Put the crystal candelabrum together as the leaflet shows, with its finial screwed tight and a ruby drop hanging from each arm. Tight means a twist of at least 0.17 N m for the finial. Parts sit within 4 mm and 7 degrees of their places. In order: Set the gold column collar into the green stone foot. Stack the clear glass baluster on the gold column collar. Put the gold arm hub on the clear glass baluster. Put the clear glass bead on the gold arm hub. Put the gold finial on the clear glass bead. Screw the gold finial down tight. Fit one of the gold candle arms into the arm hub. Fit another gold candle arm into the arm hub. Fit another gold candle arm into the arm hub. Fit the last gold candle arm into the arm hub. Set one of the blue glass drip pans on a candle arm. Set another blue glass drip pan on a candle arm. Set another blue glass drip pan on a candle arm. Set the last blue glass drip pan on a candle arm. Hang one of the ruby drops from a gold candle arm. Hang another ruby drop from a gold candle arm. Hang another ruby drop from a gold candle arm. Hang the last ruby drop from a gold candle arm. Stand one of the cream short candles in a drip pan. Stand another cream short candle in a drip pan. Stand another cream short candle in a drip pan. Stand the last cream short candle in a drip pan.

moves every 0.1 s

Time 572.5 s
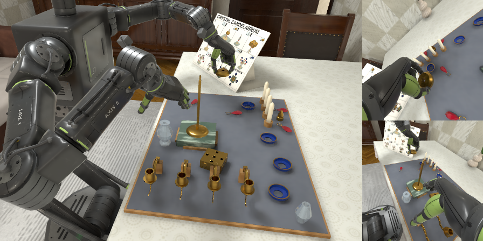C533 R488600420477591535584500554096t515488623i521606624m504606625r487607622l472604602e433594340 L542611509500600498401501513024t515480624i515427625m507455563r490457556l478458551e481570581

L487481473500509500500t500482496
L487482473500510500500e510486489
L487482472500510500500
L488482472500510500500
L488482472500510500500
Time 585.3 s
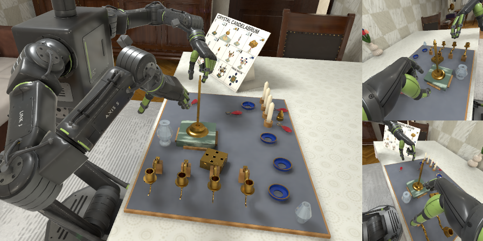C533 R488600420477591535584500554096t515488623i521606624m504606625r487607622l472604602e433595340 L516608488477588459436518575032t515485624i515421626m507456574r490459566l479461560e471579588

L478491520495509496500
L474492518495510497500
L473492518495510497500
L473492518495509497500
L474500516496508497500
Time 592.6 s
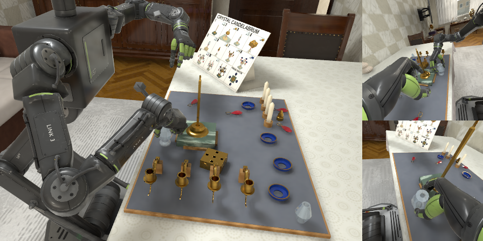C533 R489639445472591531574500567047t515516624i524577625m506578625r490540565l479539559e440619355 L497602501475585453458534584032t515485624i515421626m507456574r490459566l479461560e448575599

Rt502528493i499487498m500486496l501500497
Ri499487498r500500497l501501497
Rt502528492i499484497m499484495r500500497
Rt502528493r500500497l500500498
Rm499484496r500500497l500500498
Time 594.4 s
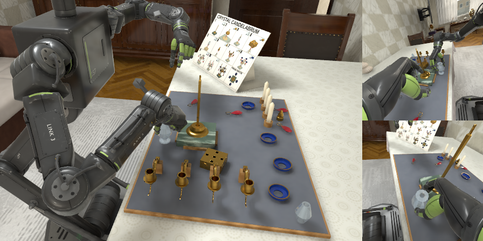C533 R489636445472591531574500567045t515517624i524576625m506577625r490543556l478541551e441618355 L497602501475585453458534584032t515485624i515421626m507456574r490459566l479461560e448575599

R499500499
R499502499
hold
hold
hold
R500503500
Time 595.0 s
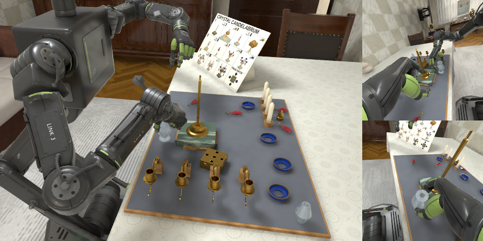C533 R489634445472591531574500567045t515517624i524576625m506577625r490543556l478541551e442617355 L497602501475585453458534584032t515485624i515421626m507456574r490459566l479461560e448575599

R500498500
R499490499
R499483499
R499477498
R500473498
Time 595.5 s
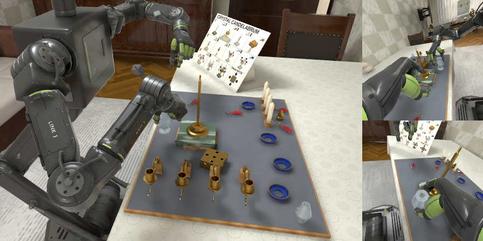C533 R489624445472591531574500567045t515517624i524576625m506577625r490543556l478541551e446613354 L497602501475585453458534584032t515485624i515421626m507456574r490459566l479461560e448575599

R501472499
R500471499
R500471499
R500471498 L499507499
R500473499
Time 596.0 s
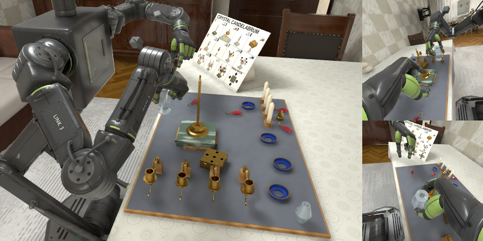C533 R489605444472591531574500567044t515517624i524576625m506577625r490543556l478541551e455605355 L497602501475585453458534584032t515485624i515421626m507456574r490459566l479461560e448575599

R502474500
R504475501
R506476502
R510478504
R514479505
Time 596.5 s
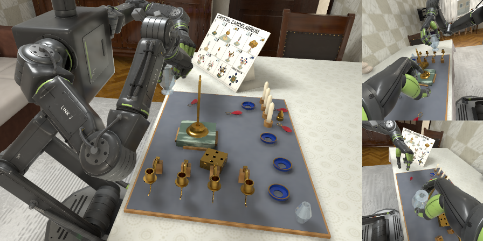C533 R492588445471591531574500567044t515517624i524576625m506577625r490543556l478541551e466595359 L497602501475585453458534584032t515485624i515421626m507456574r490459566l479461560e448575599

R518481506
R521484507
R523488507
R525488507
R526492508
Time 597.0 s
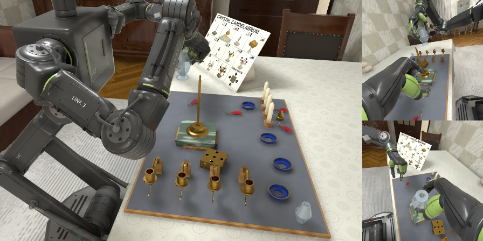C533 R505579449471590531574500568044t515517624i524576625m506577625r490543556l478541551e475588367 L497604501475585453458534584032t515485624i515421626m507456574r490459566l479461560e448575599

R526498509
R523501508
R519503506
R513504503
R507503501
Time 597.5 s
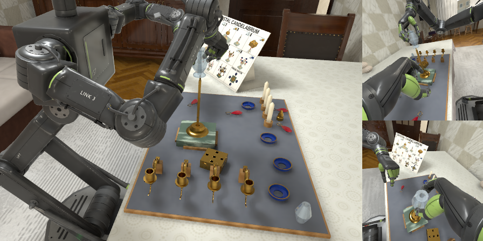C533 R517579453471591531574500568044t515517624i524576625m506577625r490543556l478541551e479586373 L497604501475585453458534584032t515485624i515421626m507456574r490459566l479461560e448575599

R502501500
hold
hold
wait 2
R498498499
R498496499
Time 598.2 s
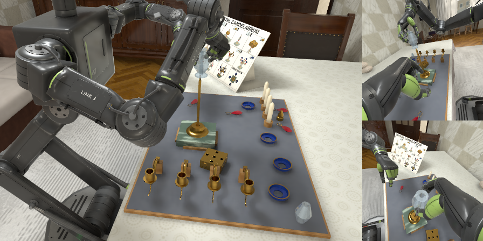C533 R517579454471591531574500567044t515517624i524576625m506577625r490543556l478541551e480586374 L497603501475585453458534584032t515485624i515421626m507456574r490459566l479461560e448575599

R498495499
hold
hold
R499500499
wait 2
R498501499500500501500
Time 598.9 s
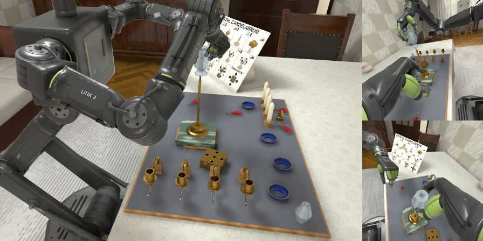C533 R517578454471591531574500567044t515517624i524576625m506577625r490543556l478541551e480585374 L497603501475585453458534584032t515485624i515421626m507456574r490459566l479461560e448575599

R498502500499500502500
R498503500
R498504500
R498506499
R499507498
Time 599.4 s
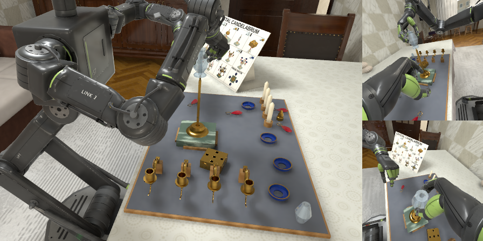C533 R517580454470590530574502567044t515517624i524576625m506577625r490543556l478541551e480586374 L497603501475585453458534584032t515485624i515421626m507456574r490459566l479461560e448575599

R499506498
R499505499
R499503500
hold
hold
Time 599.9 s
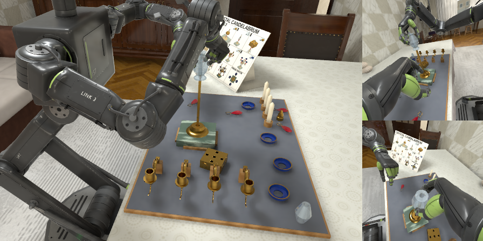C533 R517582454470590530574502567044t515517624i524576625m506577625r490543556l478541551e480588374 L497603501475585453458534584032t515485624i515421626m507456574r490459566l479461560e448575599

hold
R499502499
R499503499
R499504499
R499503499
R498504499
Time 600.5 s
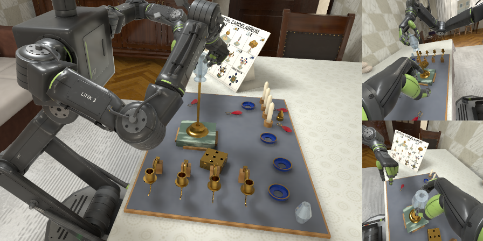C533 R517583454470590530574502568044t515517624i524576625m506577625r490543556l478541551e479589374 L497603501475585453458534584032t515485624i515421626m507456574r490459566l479461560e448575599

R498505499
R498506499
R498506499
R499508498
R499509498
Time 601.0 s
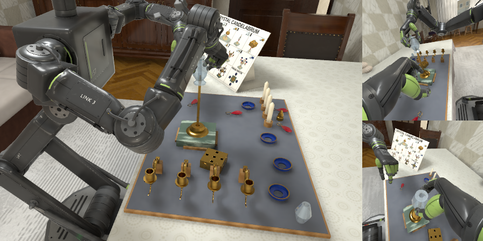C533 R517586454470590530574502568044t515517624i524576625m506577625r490543556l478541551e478591373 L497603501475585453458534584032t515485624i515421626m507456574r490459566l479461560e448575599

R499510499
R499511499
R499511499
R499510500i497485497m501485496
R498506500
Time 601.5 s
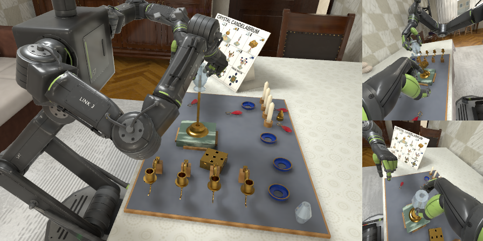C533 R517592454470590531574502567044t515517624i523576625m506577625r490543556l478541551e477594372 L497603501475585453458534584032t515485624i515421626m507456574r490459566l479461560e448575599

R498503500
hold
hold
R498503500
R498505500
R498509500
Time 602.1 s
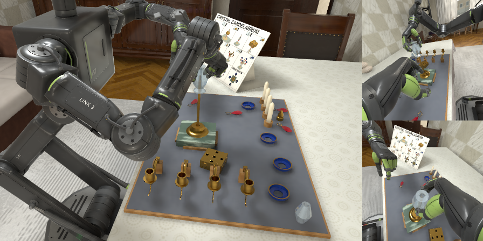C533 R517593454470590531574502567044t514517624i522576625m507577625r490543556l478541551e476595372 L497603501475585453458534584032t515485624i515421626m507456574r490459566l479461560e448575599

R498512500
R498515500
R499518500
R499519500
R498518500
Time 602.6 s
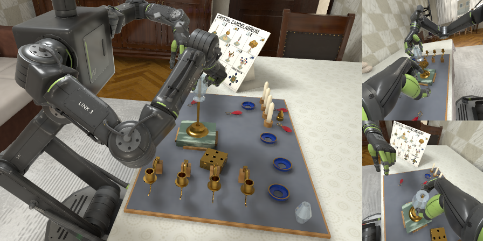C533 R517601454470590530574502568044t514517624i522576625m507577626r490543556l478541551e474599371 L497603501475585453458534584032t515485624i515421626m507456574r490459566l479461560e448575599

R498517499
R498518499
R498518500
R499518501
R498517500
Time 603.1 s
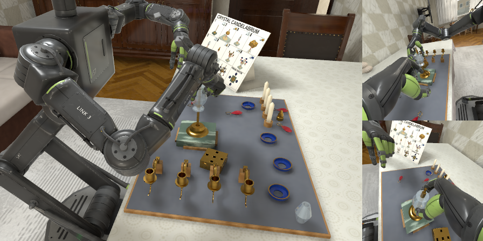C533 R517610454470590530574502567044t514517624i522576625m507577626r490543556l478541551e471605371 L497603501475585453458534584032t515485624i515421626m507456574r490459566l479461560e448575599

R498517500t505529492i499485497
R498517500
R497518500
R497518500
R497517501
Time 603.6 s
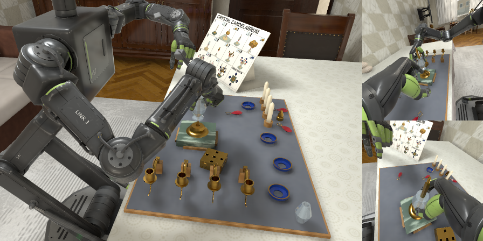C533 R517619454470590531574502567044t515518624i522576625m507577626r490543556l478541551e468609370 L497603501475585453458534584032t515485624i515421626m507456574r490459566l479461560e448575599

R497516501
R497514501
R498510500
R498507500
hold
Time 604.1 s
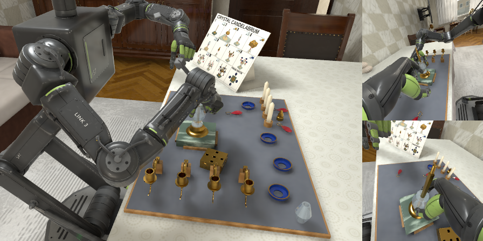C533 R517625454470590531574502567044t515518624i522576625m507577626r490543556l478541551e466612370 L497603501475585453458534584032t515485624i515421626m507456574r490459566l479461560e448575599

hold
hold
R498502500
R498503500
R498503500
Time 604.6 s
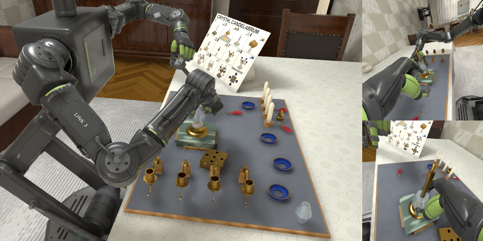C533 R517626454470590531574502567044t515518624i522576625m507577626r490543556l478541551e466612370 L497603501475585453458534584032t515485624i515421626m507456574r490459566l479461560e448575599

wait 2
Rt502515498i500492499m500492498
R497503500t499500500i500499500m500499500
Rt500498500i500502500m500502500
Rt500496500i499504500m500504500
R498502500t501490500i500510500m500510500r500499502l500499502
Rt500490500i500512500m500510500r500500504l500499504
Rt500494500i501506500m500505500r500499504l500499503
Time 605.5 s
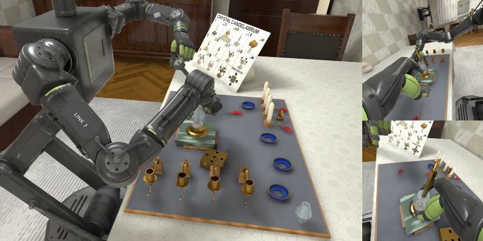C533 R516627454470590530574502568065t515507624i523587625m507587626r490542558l478541553e465613370 L497603501475585453458534584032t515485624i515421626m507456574r490459566l479461560e448575599

Ri501500500l501498503
Rr500497504l501498503
Rt500501500r500498504l501499503
Rr500498503
Rr500500502l500500501
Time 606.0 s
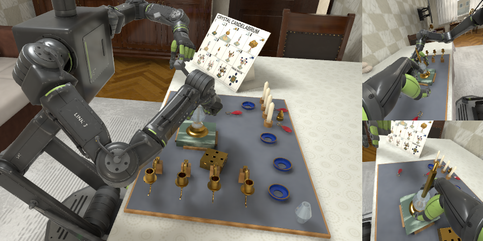C533 R516627454470590530574502567067t515506624i524587625m507588626r490540565l479539558e465613370 L497603501475585453458534584032t515485624i515421626m507456574r490459566l479461560e448575599

Rr500500502l500500501
R500500498
R502499496
R505498492t500499500i500501500m500501500
R509497488
R512495484500499499500t500498500i500502500m500502500
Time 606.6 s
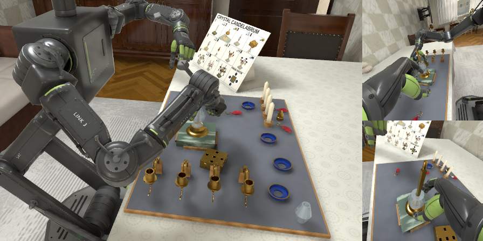C533 R520625450470590530574502568068t515506624i524588625m507589626r490540566l479539559e466611369 L497603501475585453458534584032t515485624i515421626m507456574r490459566l479461560e448575599

R513494482499498499500t500498500i500502500
R512495480498497498500t500497500i500502500m500502500
R510496478497496496500t500498500
R507498477496494494500t500498500i500502500m499502500
R505501476495493493500l500500501
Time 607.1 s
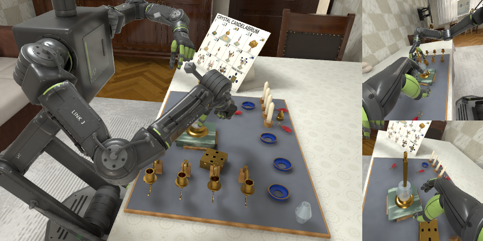C533 R526623439474594523568501573074t515502624i524591626m506591626r490540566l479539559e466607367 L497603501475585453458534584032t515485624i515421626m507456574r490459566l479461560e448575599

R504503476495492492500i500502500
R502503476494491492500t500499500i500501500
R501504476494490492500t500498500i500501500m500501500
R501508477494490492500i500501500
R500512480494491491500
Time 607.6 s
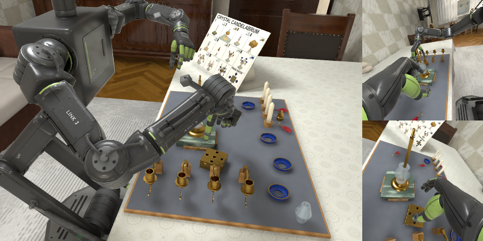C533 R528626426486599509554500584078t515500624i524593626m506593626r490540566l479539560e463605362 L497603501475585453458534584032t515485624i515421626m507456574r490459566l479461560e448575599

R498515485495491491500
R496516488496492492500
R495517490496493492500e490499492
R496515492497494494500
R497511495498496496500
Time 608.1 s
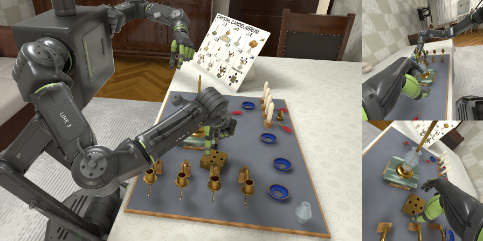C533 R527633420499600501542500591078t515500624i524593626m506593626r490540566l479539560e458606358 L497603501475585453458534584032t515485624i515421626m507456574r490459566l479461560e448574599

R498507497
R499503499
hold
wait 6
R500502500
R500504500
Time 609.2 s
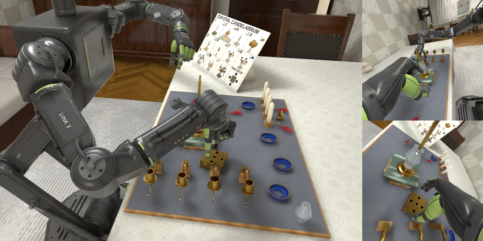C533 R527635420500600500542500591078t515500624i524593626m506593626r490540566l479539560e457607358 L497603501475585453458534584032t515485624i515421626m507456574r490459566l479461560e448574599

R500507499
R500510498
R500512498
R500513499
R500513499
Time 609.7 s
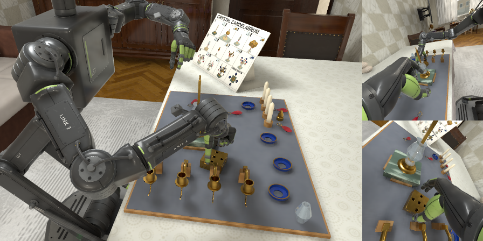C533 R527640420500600500542500591078t515500624i524593626m506593626r490540566l479539560e456609359 L497603501475585453458534584032t515485624i515421626m507456574r490459566l479461560e448574599

R500513499
R499512499
R499511500
R499508499
hold
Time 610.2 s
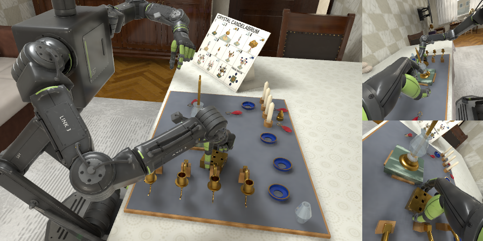C533 R527645419500600500542500591078t515500624i524593626m506593626r490540566l479539560e455611359 L497603501475585453458534584032t515485624i515421626m507456574r490459566l479461560e448574599

R499502499
hold
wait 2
Rt500505500i500496500m500496500
hold
Rt500505500i500496500m500495500
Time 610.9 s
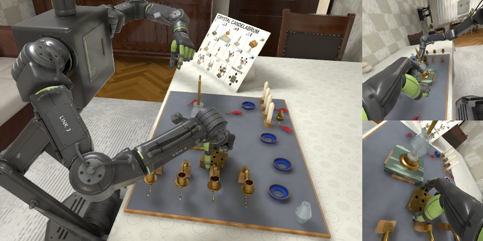C533 R527646419500600500542500591070t515504624i524589626m506589626r490540566l479539560e455611359 L497603501475585453458534584032t515485624i515421626m507456574r490459566l479461560e448574599

Rt500505500i500496500m500495500
Ri500496500m500495500
Rt500499500i500496500m500499500
Rt500501500i500500499
Rt501518499i499493500m500492498r500501499l500501498
Rt502535495i499485499m500484496r500500497l501500497
Rt503545490i499479498m500478495l501501497
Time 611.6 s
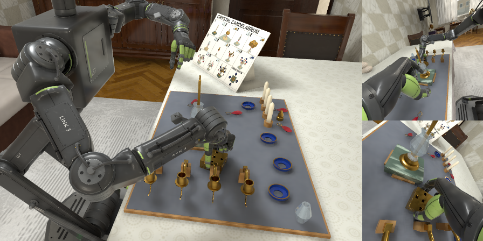C533 R527646419500600500542500591062t515508624i524585625m506585625r490540564l479539558e455611359 L497603501475585453458534584032t515485624i515421626m507456574r490459566l479461560e448574599

Rr500500497l501501497
Rt503545488i498477497m500477494r500500497
Rr500500497l500500498
Rr500500497l500500498
hold
Rr500501497l500501498
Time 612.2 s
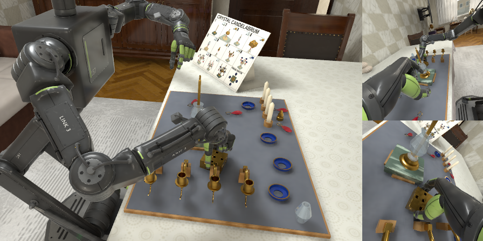C533 R527646419500600500542500591062t515509625i524585625m506585625r490540559l479540554e455611359 L497603501475585453458534584032t515485624i515421626m507456574r490459566l479461560e448574599

hold
hold
Rr499501499l500501499
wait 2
R500500501r500502499l500500499
R500498501
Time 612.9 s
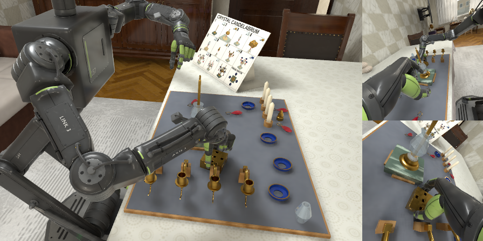C533 R527646420500600500542500591062t515509625i524585625m507585625r490542556l478542551e455611359 L497603501475585453458534584032t515485624i515421626m507456574r490459566l479461560e448574599

R499496500
R499493500500500499500
R499492500
R499491500
R499489501
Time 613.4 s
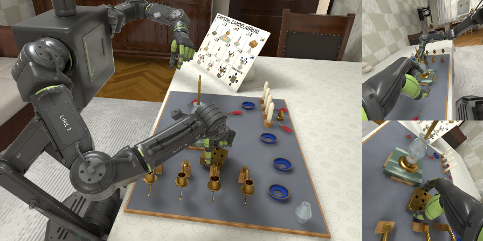C533 R527642420500600500542500591062t515509625i524585625m507585625r490543556l478542551e455610359 L497603501475585453458534584032t515485624i515421626m507456574r490459566l479461560e448574599

R499489501
R499491501
R499493501
hold
R500497500
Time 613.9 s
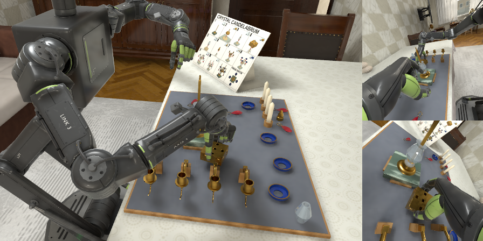C533 R527639421500600500542500591062t515509625i524585625m507585625r490543556l478542551e457609359 L497603501475585453458534584032t515485624i515421626m507456574r490459566l479461560e448574599

hold
hold
hold
R499496500
R499492500
R499484500
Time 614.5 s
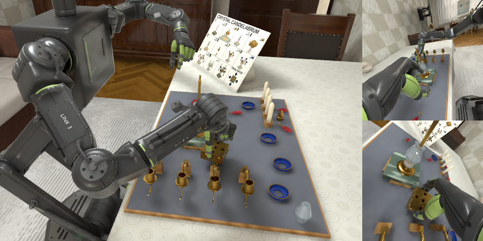C533 R527637421500600500542500591062t515509625i524585625m507585625r490543556l478542551e457608359 L497603501475585453458534584032t515485624i515421626m507456574r490459566l479461560e448574599

R499478500
R499472500
R499468500
R500467501
R500468501
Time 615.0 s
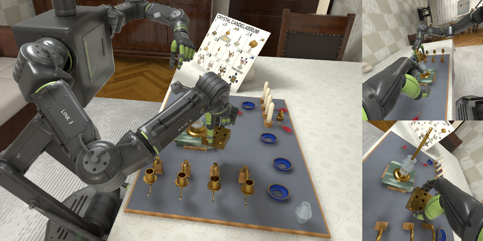C533 R527622421500600500542500591062t515509625i524585625m507585625r490543556l478542551e461602359 L497603501475585453458534584032t515485624i515421626m507456574r490459566l479461560e448574599

R500468503
R500468504500499500500
R499469505500498500500
R497470505500498500500
R495471507500497500500
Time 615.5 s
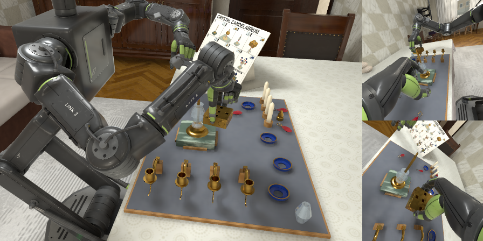C533 R527605423500600500540500592062t515509625i524585625m507585625r490543556l478542551e467595361 L497603501475585453458534584032t515485624i515421626m507456574r490459566l479461560e448574599

R494472509500495500500
R492473512500493500500
R490473514500492500500t504544488i499477497m499476495
R490475516500491500500
R490477517500490500500
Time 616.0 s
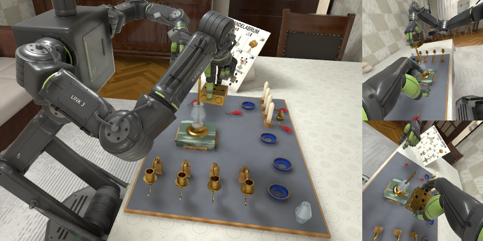C533 R524591430500600500528500596062t515509625i524585625m506585626r490543556l478542551e474588366 L497603501475585453458534584032t515485624i515421626m507456574r490459566l479461560e448574599

R489479519500491500500
R489482521500493500500e512483513
R488486523501494500500
R489490524501495500500
R490496525
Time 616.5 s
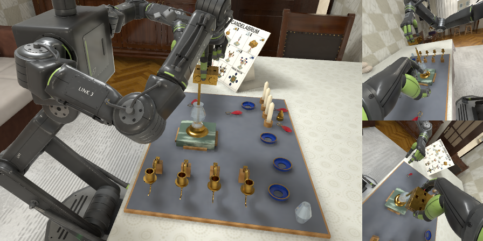C533 R518582443500600500514500599062t515509625i524585625m506585626r490543556l478542551e480582373 L497603501475585453458534584032t515485624i515421626m507456574r490459566l479461560e448574599

R491501525500499500500
R492504522500499499500
R493504518
R496504512
R498503507
